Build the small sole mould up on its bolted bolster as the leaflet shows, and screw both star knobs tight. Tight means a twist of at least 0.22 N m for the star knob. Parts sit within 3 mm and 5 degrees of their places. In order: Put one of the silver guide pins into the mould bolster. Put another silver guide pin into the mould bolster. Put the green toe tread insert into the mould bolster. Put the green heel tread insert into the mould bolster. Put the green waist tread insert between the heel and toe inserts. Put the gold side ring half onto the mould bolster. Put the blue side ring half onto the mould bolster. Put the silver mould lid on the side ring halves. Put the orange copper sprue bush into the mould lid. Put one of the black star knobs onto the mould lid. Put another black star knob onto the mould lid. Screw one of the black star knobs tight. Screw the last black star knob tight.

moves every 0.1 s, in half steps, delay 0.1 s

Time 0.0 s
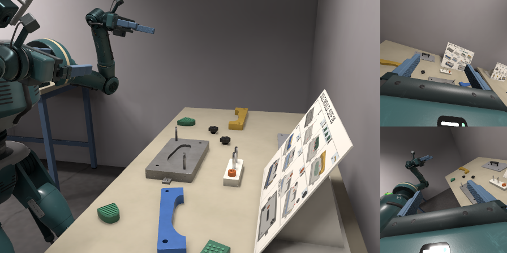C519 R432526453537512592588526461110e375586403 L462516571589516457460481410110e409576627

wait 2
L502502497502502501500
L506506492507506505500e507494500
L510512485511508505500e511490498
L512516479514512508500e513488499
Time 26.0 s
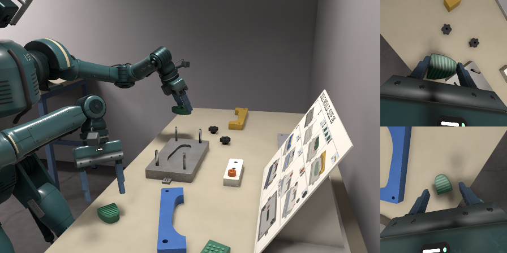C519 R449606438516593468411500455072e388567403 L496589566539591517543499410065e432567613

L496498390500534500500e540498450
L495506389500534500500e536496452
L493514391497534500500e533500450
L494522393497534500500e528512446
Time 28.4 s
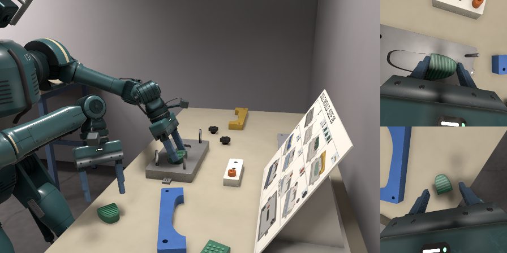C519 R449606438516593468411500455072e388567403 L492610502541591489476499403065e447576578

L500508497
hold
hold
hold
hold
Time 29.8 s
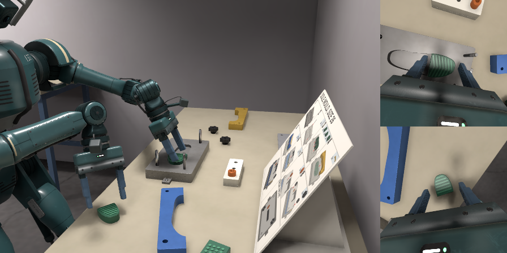C519 R450612437518593469413500450072e387568402 L491605502541590489476499403076e448573579

L475458568500500503500
R502504501500500500460 L468470585
R502500501500500500460 L466476591500500503500
R500500500500500500460 L465476592502500504500
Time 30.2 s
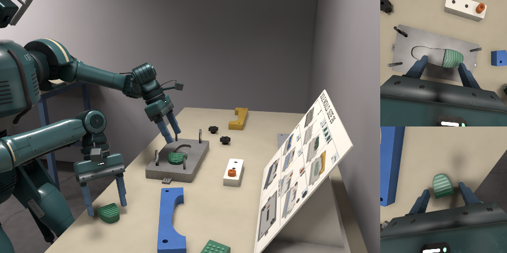C519 R450615437518593469413500450062e387568402 L486596517540591489475499403076e444570594

R500498500500500500460 L465476592
R500498500500500500460 L466476591500500503500
R500498500500500500490 L466478591
R500500500500500500490 L465476592502498504500
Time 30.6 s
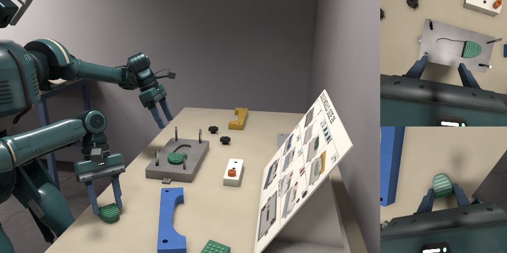C519 R450615437518593469413500450046e387568402 L479591536539591489475499403076e434564612

R500500500500500500490 L465476592
L467476586502500504500
L469478579
L478484556500500503500
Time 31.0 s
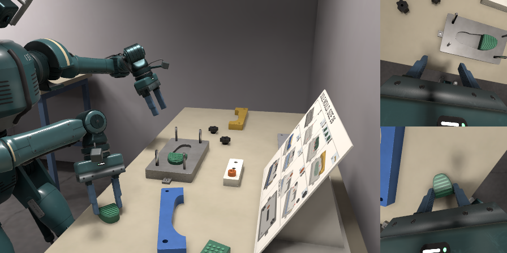C519 R450615437518594469413500450046e387568402 L472586555537592491476500403076e419553628

hold
L499500504
hold
hold
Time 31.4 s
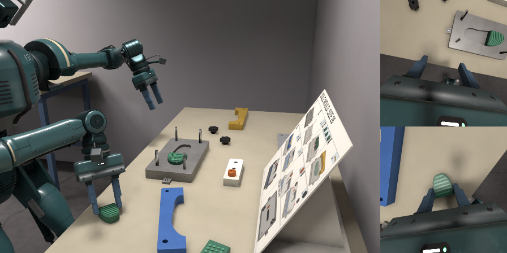C519 R450615437518593469413500450046e387568402 L470585560536593491476500403076e416550630

hold
R498462499500498500500
R492428494500492500500
R472414481500474500500
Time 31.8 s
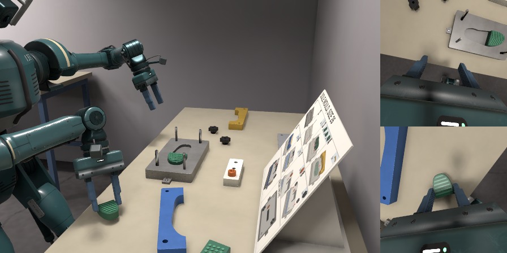C519 R450610437519593470414501449046e387567402 L470585560536593491476500403076e416550630

R450424467500454500500
R438434459500442500500
R433442456500436500500
R430444456500434500500
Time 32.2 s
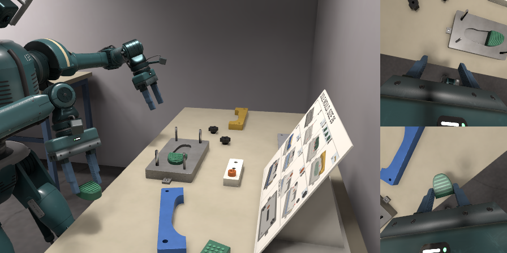C519 R437594429529593479441501419046e371558388 L470585560536593491476500403076e416550630

R430446456500436500500
R429446458500436500500
R429446458500436500500
R434450461500442500500
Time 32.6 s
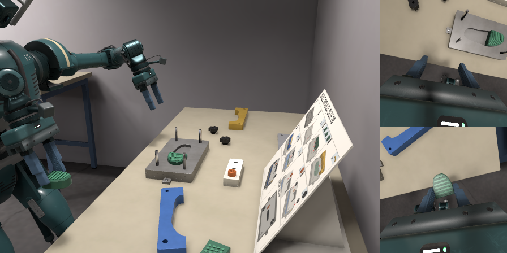C519 R422583421536593494484500401046e346551379 L470585560536593491476500403076e416550630

R445458467500450500500
R468474480500470500500
R489490492500488500500
hold
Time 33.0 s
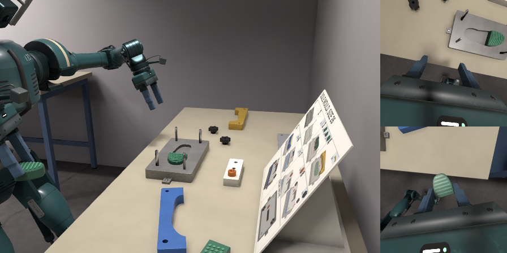C519 R415577417536593503507500400046e333548379 L470585560536593491476500403076e416550630

hold
hold
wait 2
B502503499
B504507499
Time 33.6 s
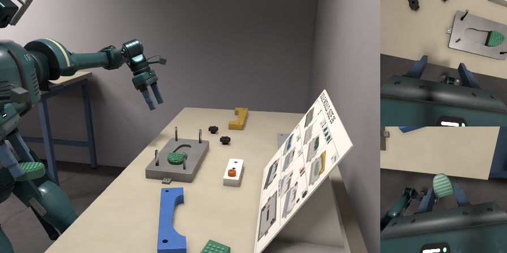C519 R415577417536593503507500400046e333548379 L470585560536593491476500403076e416550630

B506511498
B507514498
B509518497
B510521496
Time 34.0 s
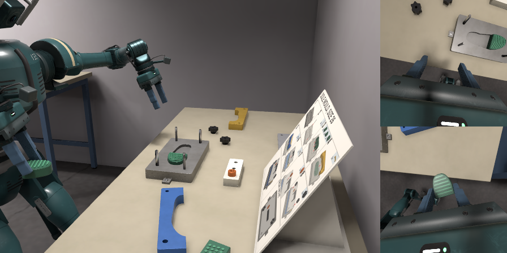C519 R419577421536593503507500400046e337548383 L475584564536593491475500403076e422550634

B512524495
B514526495
B515529495
B516532495
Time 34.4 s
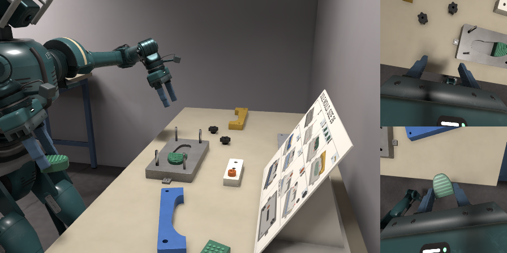C519 R426577427536593502505500400046e342548389 L484584569536593490474500403076e430550639

B518534494
B519535493
B520537493
B520538493
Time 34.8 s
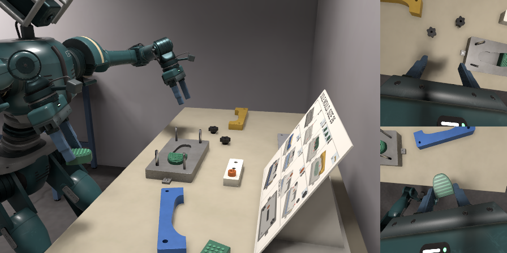C519 R438577437536593501503500400046e355548403 L499585578536593489472500404076e448550650

B520540493
B520540493
B521540493
B521539493
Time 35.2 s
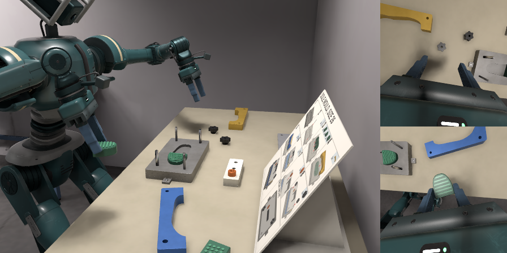C519 R450577448536593501501500400046e367548415 L514585588536593489470500405076e465550661

L500500500 B521539493
B520539493
B520538493
B519536493
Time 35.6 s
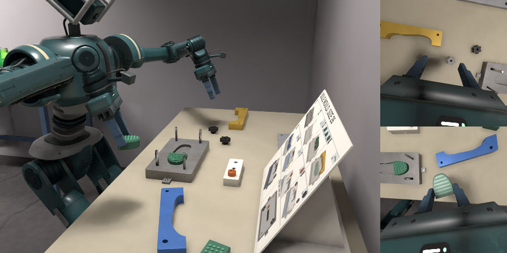C519 R463577458536593500499500400046e378548427 L530585597535593488468500405076e482550671

B518535493
B516532494
B515530495
B514527495
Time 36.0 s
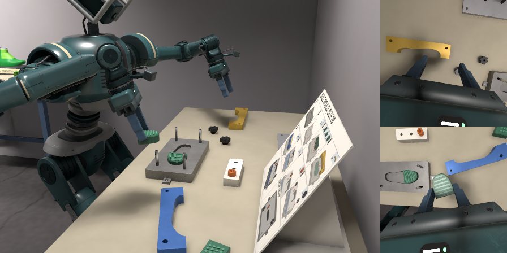C519 R473577466536593499497500400046e389548437 L543585604535593487466500406076e496550679

B513525495
B512522496
B510519497
B508515498
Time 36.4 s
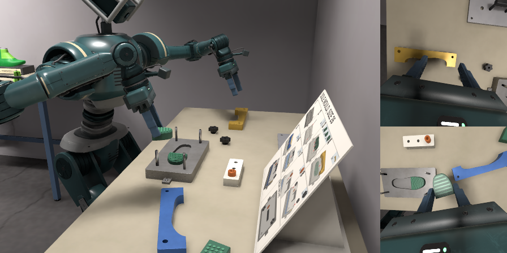C519 R481577472536593499496500400046e396548443 L552585608535593487465500406076e506550684

B506512498
B504508498
B502505499
hold
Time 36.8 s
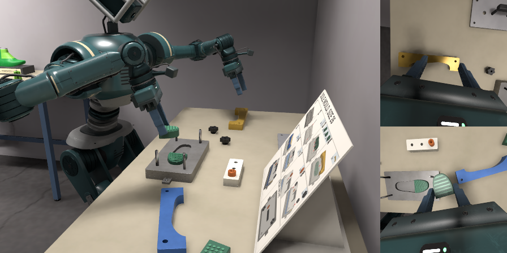C519 R484577474536593499496500400046e398548446 L555585610535593487465500406076e510550686

hold
hold
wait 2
R508514535500476500500 L502506504500522500497
R514532571500452500500 L504510508500544500500
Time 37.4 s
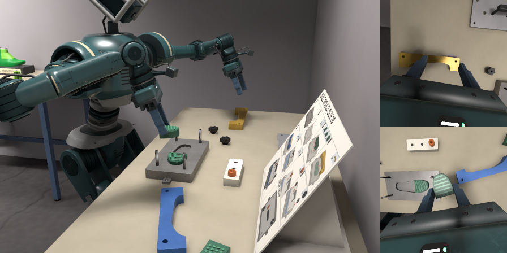C519 R484577475536593499497500400046e400548446 L555585610535593486463500407076e509549687

R518540593500440500500 L505514511500558500497
R518542596500436500500 L503516509500562500495
R520542597500434500500 L503516509500564500500
R520544597500434500500 L505516511500566500497
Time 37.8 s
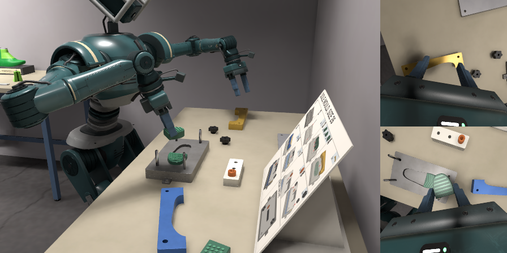C519 R488586494532594514541500409046e412554446 L556588612526593474429500430068e503544691

R517542597501434498500 L504516512500566500500
R516544596501434498500e579530519 L502516511500564500497
R515542594500434500500 L502516511501564498500
R516544589500436500500 L501520513501566498497
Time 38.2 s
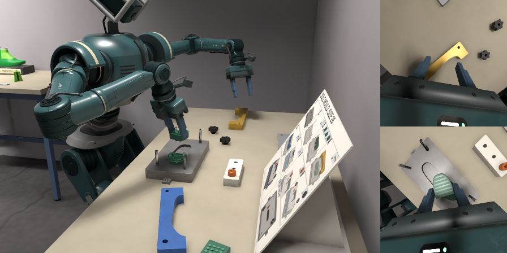C519 R492594511524594526575499434046e425559448 L557590614513593465407500464062e502543691

R511550568500452500500 L501522516502564501500
R506552543501470498500 L501526513502562501500
R503534519501486498500 L500536510500548500500
L500544507500534500500
